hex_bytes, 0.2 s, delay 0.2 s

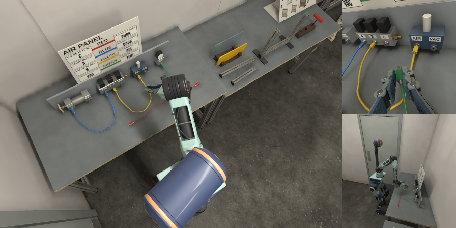R -82 1271 673, -71 59 38, 47 1 88, 14. Base. Camera 1376, 4 93 37, 100 -4 0

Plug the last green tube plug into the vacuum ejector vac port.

83F9058956B0806911FFF800800800
